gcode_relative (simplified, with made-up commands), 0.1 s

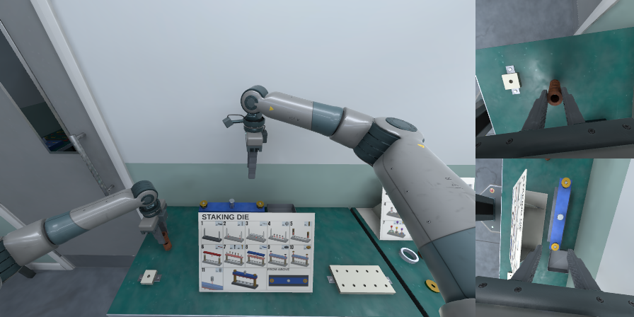R 644 -55 1176, 0 0 -100, 100 -1 0, 56. L 554 315 887, 0 0 -100, 100 0 0, 30. Base. Camera 146 1 1554, 84 -1 -55, -1 -100 0

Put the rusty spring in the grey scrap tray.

T2 G91 G1 X0.0 Y0.0 Z3.5 A-0.3 B-0.1 C0.0 S22.7
